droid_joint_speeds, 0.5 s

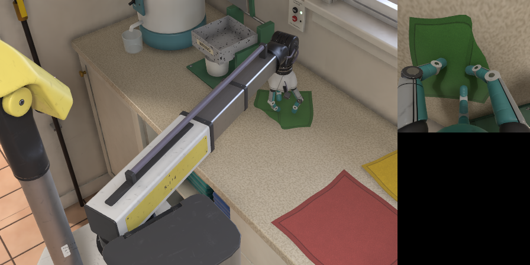R joints 70 158 158 0 -90 -98, 308 -710 921, 0 0 -100, 88 47 0, 52, tips 0 -45 147, 11 6 147, -39 22 147. Torso joints 687. Camera -737 270 2114, 63 -39 -67, -57 -82 -6

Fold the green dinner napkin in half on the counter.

[0.00, 0.001, 0.001, 0.00, 0.00, 0.00, 0.64, 0.000, 0.000, 0.000, 0.000, 0.000, 0.000, 0.000, 0.000, 0.000, -0.013]
